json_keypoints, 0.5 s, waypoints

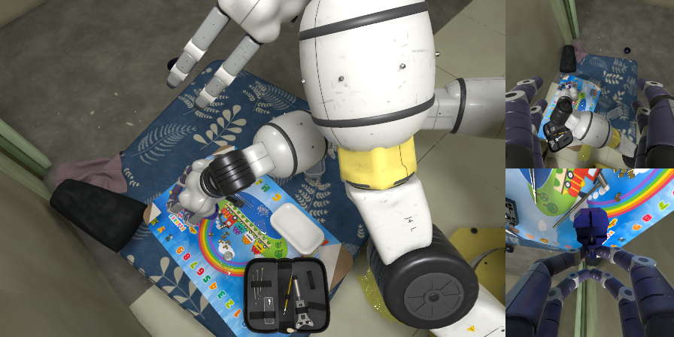R 1107 103 467, 59 2 -81, -3 100 0, 12, tips 30 -12 234, 29 25 234, -29 10 233, -29 -10 233. L 945 -45 976, 57 -8 -82, -16 -99 -1, 202, tips 29 117 235, 29 -117 235, -29 -117 235, -29 117 235. Camera 683 406 1454, 23 -41 -88, -94 -33 -9
{"right": {"points": [1036.5, 101.3, 564.1, 1107.3, 87.6, 467.0, 1106.5, 119.1, 467.0], "thumb": [29.6, -11.7, 233.9], "index": [29.5, 25.4, 233.8], "middle": [-29.5, 10.2, 233.1], "ring": [-29.5, -9.7, 233.3]}, "left": {"points": [876.5, -35.9, 1073.6, 928.0, -154.9, 974.4, 962.6, 64.0, 977.2], "thumb": [29.5, 116.8, 234.5], "index": [29.5, -116.8, 234.5], "middle": [-29.5, -116.8, 234.5], "ring": [-29.5, 116.8, 234.5]}}

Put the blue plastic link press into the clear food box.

{"right": {"points": [929.4, -109.5, 557.5, 998.5, -61.0, 471.7, 987.3, -44.6, 474.2], "thumb": [29.6, 13.8, 220.7], "index": [31.5, -14.6, 214.5], "middle": [-29.5, -26.2, 212.8], "ring": [-29.5, 26.7, 212.1]}, "left": {"points": [877.9, -36.2, 1072.2, 929.1, -155.1, 972.5, 963.5, 63.9, 975.6]}}
